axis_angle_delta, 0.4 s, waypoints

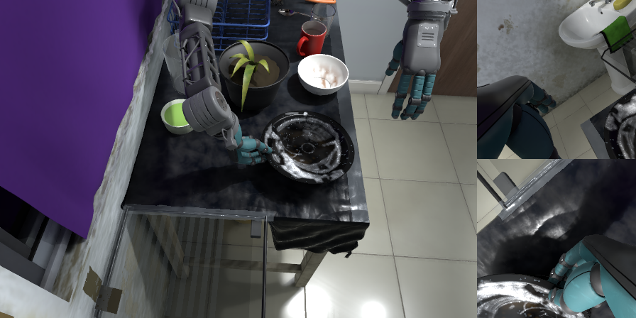R 523 -106 84, -30 87 -39, 9 -38 -92, 0, tips 15 47 122, 24 59 124, 5 61 123, -10 42 56. L 493 132 279, 0 0 -100, -100 0 0, 96, tips 15 12 123, 21 -106 124, 4 -106 125, -13 -107 122. Camera 1018 -136 777, -56 -5 -83, -9 100 1

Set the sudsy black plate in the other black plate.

right position: -2.3 2.4 -1.6; rotation: -0.54 -0.23 0.81 15.0; thumb: 0.4 2.5 -1.5; index: -0.3 -1.3 -0.5; middle: 0.0 -1.2 -0.6; ring: 0.0 0.0 0.1
left position: 0.0 0.0 0.0
